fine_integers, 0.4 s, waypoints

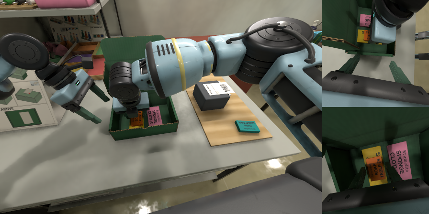R 527 17 41, 25 -1 -97, -5 -100 0, 56. L 517 123 117, -9 -41 -91, -98 20 0, 86. Base. Head -13 48. Camera 218 -17 417, 65 -15 -75, -22 -98 0
52683,1650,4062,31110,-837,3990,5606,51705,12298,11684,17569,-21504,3858,8563,0,0,0,-2207,8423

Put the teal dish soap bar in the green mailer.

51048,-3535,10872,30913,-2604,3899,5606,51688,12292,11708,17569,-21508,3861,8563,0,-13,-1,-2201,8422
